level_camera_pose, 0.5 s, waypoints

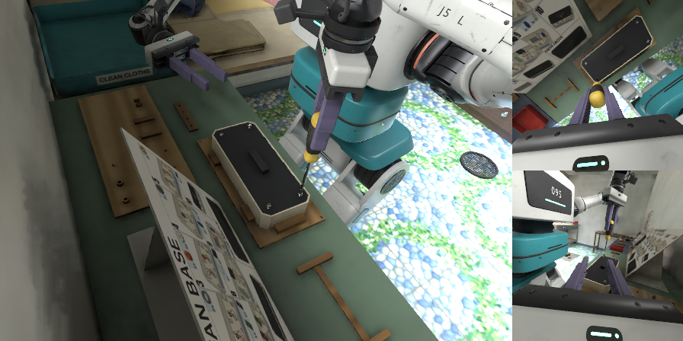R -59 439 669, 74 7 -67, -67 0 -74, 44. L 138 371 424, 1 100 0, 2 0 100, 29. Base. Camera 583, 7 74 67, 100 -9 0
R485610417574507433433500426044 L534593356501600500502500600029 B500500500

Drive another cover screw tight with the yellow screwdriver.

R485610417574508433433500426044 L535594356501600500556500583000
